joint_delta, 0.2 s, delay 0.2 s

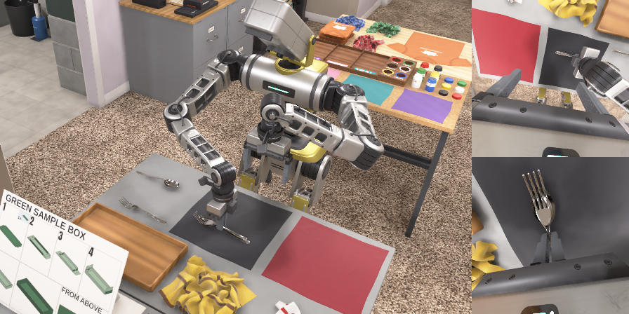R joints 73 9 -90 76 -106 83 -24, 461 5 850, 0 0 -100, -100 -2 0, 6. L joints 91 31 -65 94 93 -115 64, 446 133 1113, 0 0 -100, 0 -100 0, 110. Torso joints 431. Base. Camera 1433 566 1952, -71 -38 -59, -50 86 5

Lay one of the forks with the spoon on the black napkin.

R500500500500500500500515 B500500500
